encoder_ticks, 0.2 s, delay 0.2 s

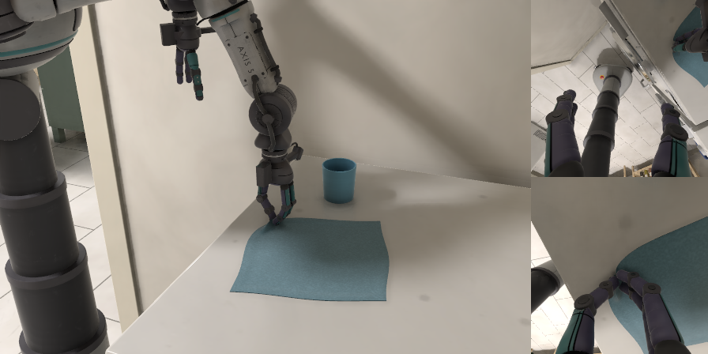R joints 100 -8 -12 83 39 -22 20, 353 -196 16, 0 0 -100, 62 -78 -1, 0, tips 0 -6 98, 8 3 98, -8 4 98. L joints 106 1 74 97 104 73 2, 271 -52 195, 0 0 -100, 0 -100 0, 83, tips 0 50 96, 8 -49 97, -8 -49 97. Torso joints 436. Camera 83 -926 456, 30 85 -43, 94 -35 -4
3190,1960,1907,2994,2495,1794,2271,0,0,-6,98,8,3,98,-8,4,98,3252,2054,2887,3151,3237,2875,2070,83,0,50,96,8,-49,97,-8,-49,97,436

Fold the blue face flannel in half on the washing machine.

3266,1991,1928,3098,2556,1849,2317,0,0,5,93,8,-4,95,-8,-4,95,3252,2054,2887,3151,3237,2875,2070,83,0,50,96,8,-49,97,-8,-49,97,436
